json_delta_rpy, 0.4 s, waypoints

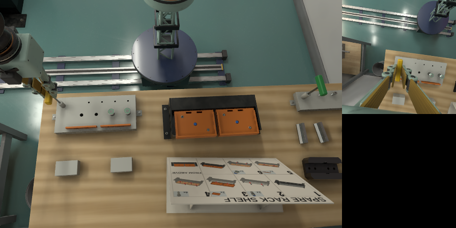R 639 -449 159, 1 0 -100, 0 100 0, 17. Base. Camera 977 -108 871, -32 8 -94, 7 100 6

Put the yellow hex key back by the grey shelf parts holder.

{"arm": {"position": {"x": 0.1, "y": 0.0, "z": -9.7}, "grip": 0.00}}
